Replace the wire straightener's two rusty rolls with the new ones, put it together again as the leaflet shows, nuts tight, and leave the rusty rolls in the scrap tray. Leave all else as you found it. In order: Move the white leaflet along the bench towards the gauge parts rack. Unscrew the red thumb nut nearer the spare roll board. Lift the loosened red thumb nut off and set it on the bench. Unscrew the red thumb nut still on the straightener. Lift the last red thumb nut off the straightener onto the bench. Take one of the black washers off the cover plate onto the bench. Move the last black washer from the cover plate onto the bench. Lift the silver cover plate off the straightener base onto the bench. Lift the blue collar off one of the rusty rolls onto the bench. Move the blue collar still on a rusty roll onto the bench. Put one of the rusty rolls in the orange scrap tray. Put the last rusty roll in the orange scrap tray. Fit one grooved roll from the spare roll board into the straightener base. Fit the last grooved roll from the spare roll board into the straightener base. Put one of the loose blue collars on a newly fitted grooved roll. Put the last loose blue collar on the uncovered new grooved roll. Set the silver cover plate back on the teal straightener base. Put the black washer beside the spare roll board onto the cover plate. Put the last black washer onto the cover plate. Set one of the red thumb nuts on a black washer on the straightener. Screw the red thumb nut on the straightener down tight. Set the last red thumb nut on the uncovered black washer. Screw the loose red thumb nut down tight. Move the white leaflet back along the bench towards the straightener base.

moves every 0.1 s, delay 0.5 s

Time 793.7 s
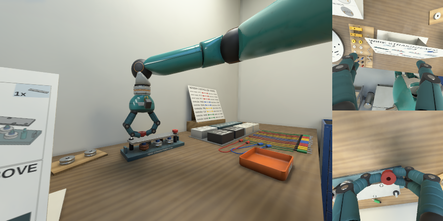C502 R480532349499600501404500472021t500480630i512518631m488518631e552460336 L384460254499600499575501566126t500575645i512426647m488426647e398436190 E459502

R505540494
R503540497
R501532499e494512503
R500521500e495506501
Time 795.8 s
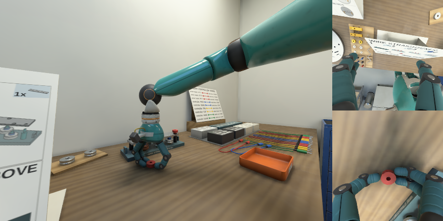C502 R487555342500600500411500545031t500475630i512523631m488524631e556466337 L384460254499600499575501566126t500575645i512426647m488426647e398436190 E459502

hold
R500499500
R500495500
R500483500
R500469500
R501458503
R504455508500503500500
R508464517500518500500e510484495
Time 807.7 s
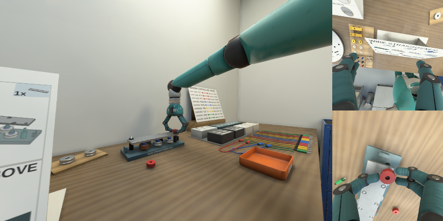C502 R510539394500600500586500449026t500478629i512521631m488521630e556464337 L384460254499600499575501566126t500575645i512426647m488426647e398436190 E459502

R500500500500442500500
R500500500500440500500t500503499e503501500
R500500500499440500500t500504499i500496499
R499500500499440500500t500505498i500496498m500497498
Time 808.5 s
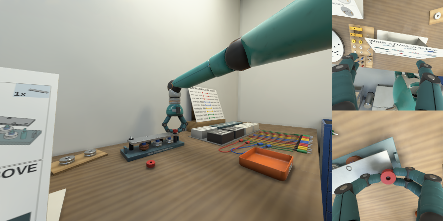C502 R510539394501600500584499554021t500480628i512519630m488518630e557466337 L384460255499600499575501566126t500575645i512426647m488426647e398436190 E459502

R499500499499439500500
R498500499499440500500e499502501
R498500499499440500500
R498500499499439500500
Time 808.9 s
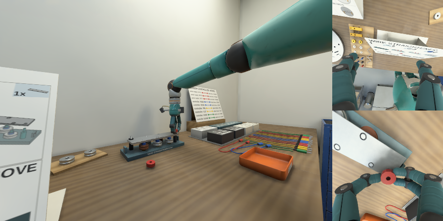C502 R511538394501600500510500599020t500481628i512518630m488518629e558467337 L384460255499600499575501566126t500575645i512426647m488426647e398436190 E459502

R498500499499439499500e499503500
R498500498500439499500
R498500498499439500500
R498500498499439500500e500502500
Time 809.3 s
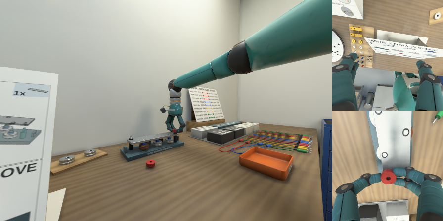C502 R511538394500600501421499562020t500481629i512518630m488518630e559468337 L384460254499600499575501566126t500575645i512426647m488426647e398436189 E459502

R498500498499439500500
R499500497500439500500
R499501498500440500500e501501500
R499500498499440499500i500496498
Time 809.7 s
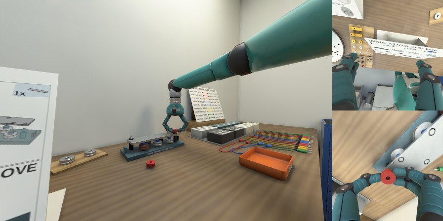C502 R511538394499600500403500477020t500480629i512518630m488517630e560470338 L384460255499600499575501566126t500575645i512426647m488426647e398436189 E459502

R500500498499439499500
R500501498499439500500
R500500498500444500500e501499501
R500500498500465500500
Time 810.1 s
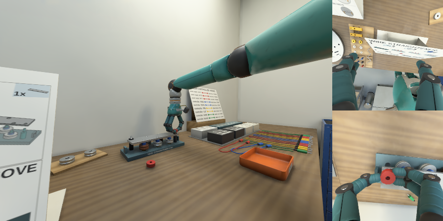C502 R511538394499600500448500415020t500480629i512517630m488517630e560471338 L384460254499600499575501566126t500575645i512426647m488426647e398436189 E459502

R500500499500487500500
hold
hold
R500500499500503500500t500505497i500496498m500497498
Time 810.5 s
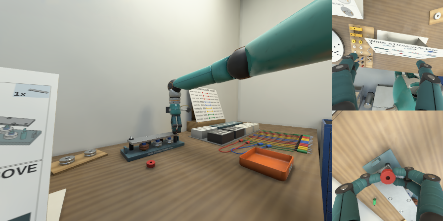C502 R510538394500600499534500406020t500480629i512517630m488517630e559472338 L384460254499600499575501566126t500575645i512426647m488426647e398436190 E459502

R500500499500508500500t500502499i500499499m500499499
R500500499500525500500t500499500i500501500m500501500
R500500499500542500500t500498500i500502500m500502500
R501501499500553500500t500497500i500504500m500503500
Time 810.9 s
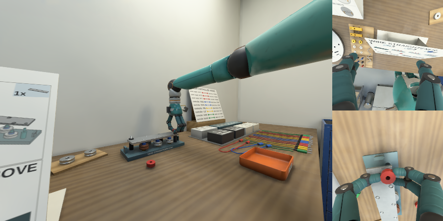C502 R510538394500600500553500415020t500480629i512518630m488517630e559472338 L384460254499600499575501566126t500575645i512426647m488426647e398436190 E459502

R501501499500558500500t500497500m500504500e500496500
R501500500501560500500
R500499500501560500500
R500499500501560500500i500501500m500501500
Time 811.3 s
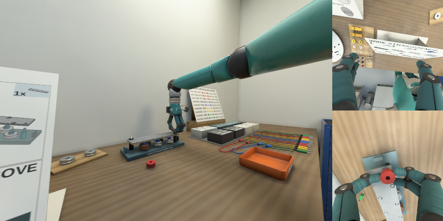C502 R510538394500600500529500404023t500478629i512518631m488517630e560472338 L384460254499600499575501566126t500575645i512426647m488426647e398436190 E459502

R500500500500561500500t500501500m500501500e498496499
R500501500500561500500
R499500500501560500500m500501501
R500501499501560500500e500496499
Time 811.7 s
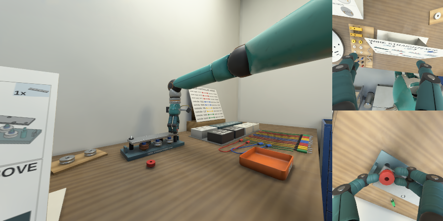C502 R510538394500600500438500421030t500475629i512522631m488521630e560470338 L384460254499600499575501566126t500575645i512426647m488426647e398436190 E459502

R500500500501561501500
R500499500501561501500
R500500500500560500500e497497500
R500500500500560500500
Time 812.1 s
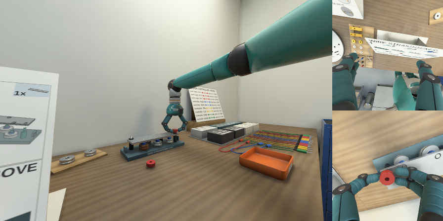C502 R510538394500600500401500489030t500476629i512523631m488522630e559470338 L384460254499600499575501566126t500575645i512426647m488426647e398436190 E459502

R500500500501560500500
R500500500501560500500e498495499
R500500500501561500500
R500500500500561500500
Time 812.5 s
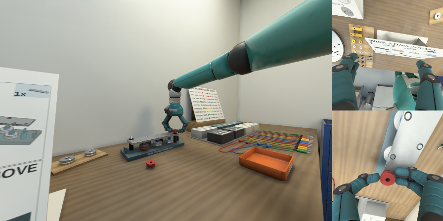C502 R510538394500600500437500578030t500476629i512523631m488523631e559468338 L384460255499600499575501566126t500575645i512426647m488426647e398436190 E459502

R500500500500560500500
R500500500501560500500e497495499
R500499500501560500500
R500499500501561500500
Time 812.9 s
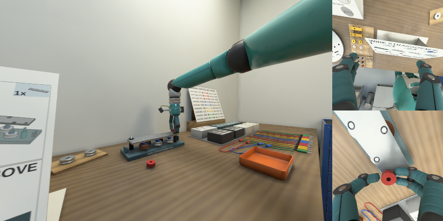C502 R510538394501600500511499599030t500476629i512523631m488523631e558466337 L384460254499600499575501566126t500575645i512426647m488426647e398436190 E459502

R500501500500561500500e497496499
R500500501501560500500
R500500500501556500500
R500500500501536500500
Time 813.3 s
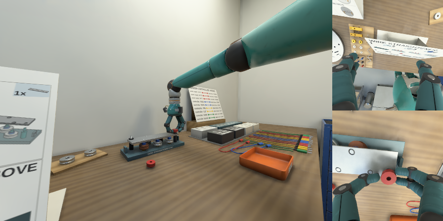C502 R510538394501600500585499553030t500476629i512523631m488523631e557465337 L384460254499600499575501566126t500575645i512426647m488426647e398436189 E459502

R500500500500513500500
hold
hold
R500500500500499500500t500504500i500496500m500496500
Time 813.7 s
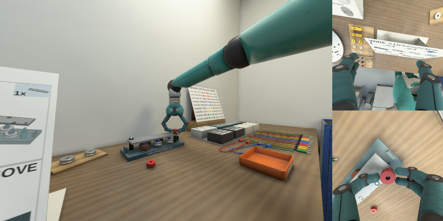C502 R510538394500600500591500459030t500476629i512523631m488523631e556464337 L384460255499600499575501566126t500575645i512426647m488426647e398436190 E459502

R500500500500497500500t500505500i500495500m500495500
R500500500500495500500i500495500m500495500
R500500500500492500500t500500499i500500499m500500499
R500501500500478500500t500502498i500498498m500499498
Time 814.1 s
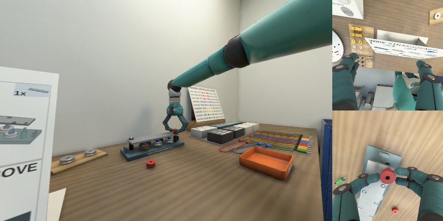C502 R510538394500600499586500449029t500476629i512523631m488523631e556464337 L384460254499600499575501566126t500575645i512426647m488426647e398436190 E459502

R500500499500462500500t500504497i500496498m500497498e500500501
R500500499499450500500t500506497i500495498
R500499500499443500500t500505498i500496499m500496499
R500499500500440500500t500505498i500495498
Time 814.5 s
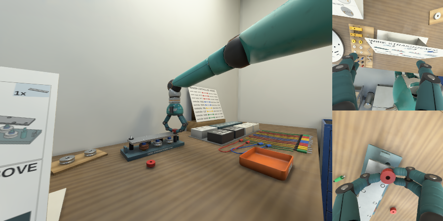C502 R510538394500600500589500455023t500479630i512520631m488518631e556464337 L384460254499600499575501566126t500575645i512426647m488426647e398436190 E459502

R500499500500439500500t500505498m500495499e503501500
R500500500499439500500t500506497i500494498m500495498
R499500500499440500500
R499499500499440500500t500507497i500493498m500494498e502502500
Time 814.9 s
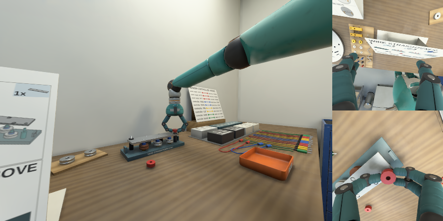C502 R510538394501600499598500522021t500480628i512519630m488518629e556465337 L384460254499600499575501566126t500575645i512426647m488426647e398436190 E459502

R499499500499439500500
R499500499499439500500
R498500499499439500500e502502499
R498500499499439500500
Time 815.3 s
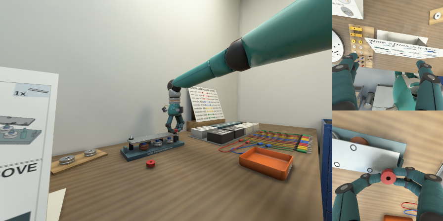C502 R511538394501600500534500594020t500480628i512518630m488517630e558467337 L384460254499600499575501566126t500575645i512426647m488426647e398436190 E459502

R498500499499440500500
R498500499499440500500e501502500
R498500498499439500500
R498500498499439500500
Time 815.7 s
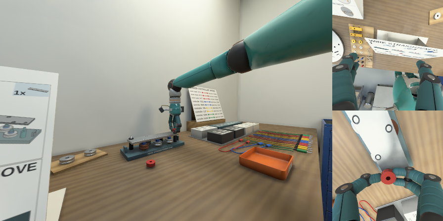C502 R511538394500600501457500590020t500481629i512518630m488517630e559468337 L384460254499600499575501566126t500575645i512426647m488426647e398436190 E459502

R498500498499439500500e500502500
R498500498500439500500
R499500497500439499500
R499500497499439499500
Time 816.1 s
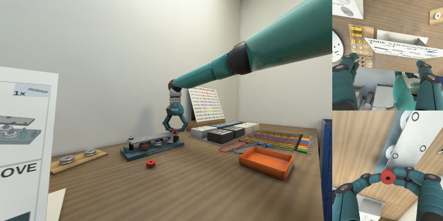C502 R511538394500600500403499523020t500480629i512518630m488517630e559469338 L384460255499600499575501566126t500575645i512426647m488426647e398436190 E459502

R499500498499440499500e498501500
R499500498499440500500t500507497i500496498m500496498
R500500498500439500500
R500500498500439500500e502501500
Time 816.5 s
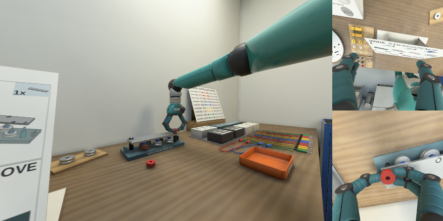C502 R511538394499600501422500438020t500480629i512517630m488517630e560470338 L384460255499600499575501566126t500575645i512426647m488426647e398436190 E459502

R500500498499444499500
R500500499499464499500
R500500499
R500500499500498500500
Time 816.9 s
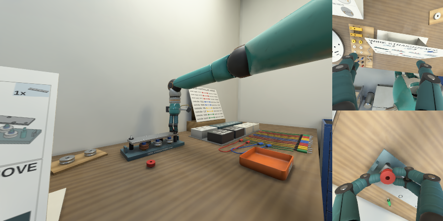C502 R510538394499600500500500400020t500480629i512517630m488516630e560472338 L384460254499600499575501566126t500575645i512426647m488426647e398436190 E459502

Rt500506497
Rt500505498i500497499m500497499
R500500499500503500500t500502500i500499500m500499500
R500500499500509500500t500499500i500501500m500501500
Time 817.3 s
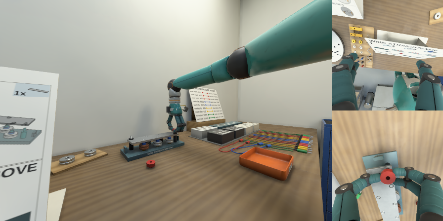C502 R510538394500600499552499415020t500480629i512518630m488516630e559472338 L384460254499600499575501566126t500575645i512426647m488426647e398436190 E459502

R500500499500524500500t500498500i500502500m500502500
R501500499501541500500t500497500i500503500m500503500
R501500500501552500500t500497500i500503500m500504500e501495499
R501500500501558500500
R500500500500560500500t500499499
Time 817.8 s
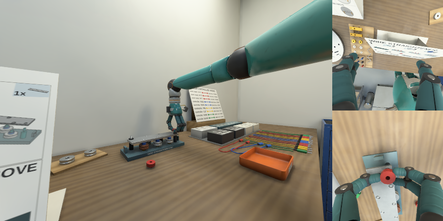C502 R510538394500600499549499413021t500479630i512518631m488517630e559472338 L384460254499600499575501566126t500575645i512426647m488426647e398436190 E459502

R500501500500560500500e500497499
R500500500501561500500t500501500i500501500m500501500
R500499500501561500500m500501500
R500499500501560500500m500501500e499496499
